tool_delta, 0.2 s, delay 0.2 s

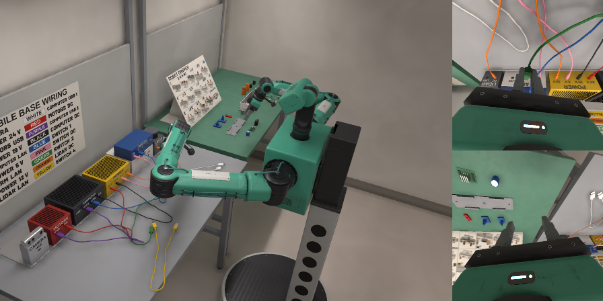R 202 1005 1980, -41 91 3, -7 0 -100, 60. L -188 1048 1562, -34 90 26, -62 0 -79, 14. Base. Camera 1178, 5 53 85, 100 -9 0

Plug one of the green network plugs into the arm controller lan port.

R500500500 L449442568490499479486 B500500500
